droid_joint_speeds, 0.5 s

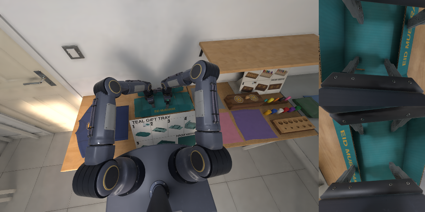R joints -1 66 4 79 -36 43 -60, 549 -135 41, 0 0 -100, 100 1 0, 102. L joints -9 80 11 62 -28 43 -57, 572 -31 17, 0 -21 -98, -100 -1 0, 76. Torso joints 590. Base. Head -8 58. Camera 38 -9 809, 53 -7 -85, -14 -99 0

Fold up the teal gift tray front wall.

[0.00, 0.00, 0.00, 0.00, 0.00, 0.00, 0.00, 0.09, 0.00, 0.00, 0.00, 0.00, 0.00, 0.00, 0.00, 0.31, 0.000, 0.000, 0.000, 0.000, 0.00, 0.00]
